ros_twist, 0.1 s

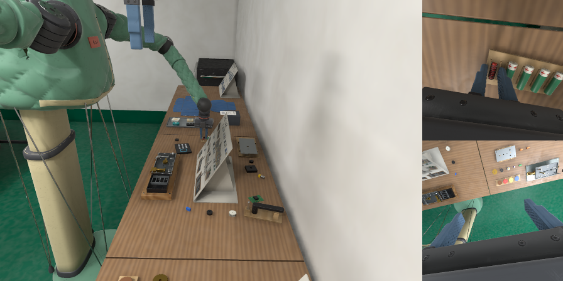R 470 -588 689, 0 0 -100, 0 -100 0, 110. L 582 410 24, 0 0 -100, 99 -13 0, 20. Base. Camera 603 -1183 745, 1 91 -42, 100 0 3

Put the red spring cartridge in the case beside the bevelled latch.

right_twist: {linear: {x: 0.000, y: 0.000, z: 0.000}, angular: {x: 0.00, y: 0.00, z: 0.00}}
right_gripper: {position: 0.110}
left_twist: {linear: {x: 0.000, y: 0.000, z: 0.000}, angular: {x: 0.00, y: 0.00, z: 0.00}}
left_gripper: {position: 0.000}
cmd_vel: {linear: {x: 0.000, y: 0.000}, angular: {z: 0.00}}
